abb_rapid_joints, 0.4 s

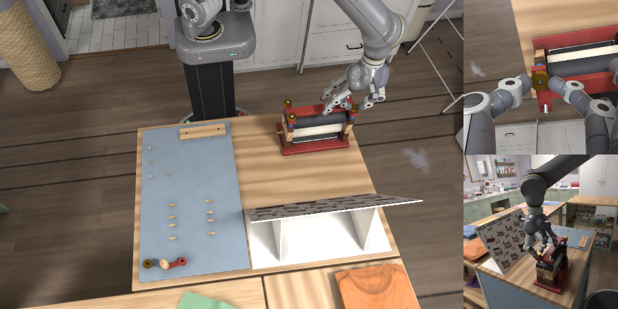R joints -49 33 -5 85 -17 72 126, 483 439 205, 0 1 -100, -21 -98 0, 20, tips 0 -23 175, 30 95 176, 0 20 177, -30 95 176. Torso joints 806. Base. Camera 1158 -5 1055, -54 4 -84, 13 99 -4
MoveAbsJ [-49.5,33.3,-5.1,85.2,-16.5,72.5,125.5], vmax, fine, tool0;
g_MoveTo 20.2;
Set_thumb [0.0,-23.4,175.1];
Set_index [30.3,94.7,176.2];
Set_middle [0.0,20.0,177.4];
Set_ring [-30.3,94.6,176.3];
Set_torso [805.7];
Set_base [0.0,0.0,0.0];

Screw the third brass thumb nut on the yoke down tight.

MoveAbsJ [-50.0,33.3,-5.7,85.4,-16.5,72.1,128.0], vmax, fine, tool0;
g_MoveTo 5.2;
Set_thumb [0.0,-17.4,173.1];
Set_index [30.3,95.5,176.1];
Set_middle [0.0,11.1,174.4];
Set_ring [-30.3,95.1,176.1];
